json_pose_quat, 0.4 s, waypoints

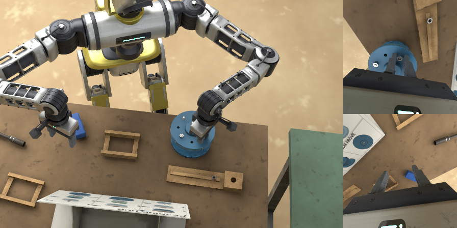R 362 -294 962, 0 0 -100, -72 -70 0, 65. L 437 153 897, 0 0 -100, 57 -82 0, 20. Base. Camera 1249 -288 2466, -50 20 -84, 28 96 6
{"right": {"position": [0.362, -0.294, 0.962], "rotation": [0.001, 0.922, -0.388, -0.001], "gripper": 0.065}, "left": {"position": [0.437, 0.153, 0.897], "rotation": [0.002, -0.954, -0.299, 0.000], "gripper": 0.020}, "base": [0.000, 0.000, 0.000]}

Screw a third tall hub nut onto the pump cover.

{"right": {"position": [0.362, -0.294, 0.961], "rotation": [-0.001, 0.922, -0.388, -0.002]}, "left": {"position": [0.437, 0.153, 0.898], "rotation": [0.002, -0.952, -0.305, 0.001], "gripper": 0.000}}
